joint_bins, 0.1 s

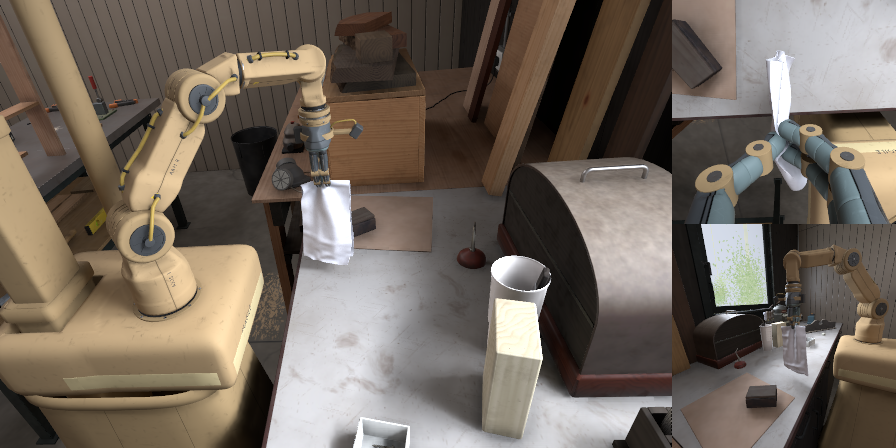R joints -40 31 67 -30 98 100, 335 232 248, 0 0 -100, 0 -100 0, 0, tips 0 -6 123, 10 3 124, -10 4 124. Torso joints 526. Camera 436 -550 644, -9 84 -54, 99 5 -9

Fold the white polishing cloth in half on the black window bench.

128 128 128 128 128 128 0 128 128 128 128 128 128 128 128 128 128
